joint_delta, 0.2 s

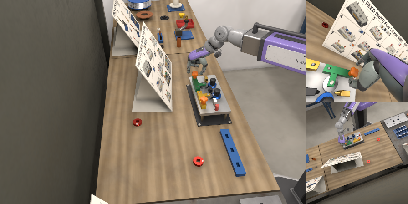R joints 57 86 56 21 -55 -37, 449 -485 124, 0 0 -100, 89 -46 0, 25, tips 15 17 122, 15 78 123, 6 36 87, -9 32 78, -18 32 71. Torso joints 708. Base. Camera 822 462 834, -12 -74 -67, -98 21 -5

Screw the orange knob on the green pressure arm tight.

R500524500494477510506t500494500i500506499m500500500r500500499l500500500 B500500500
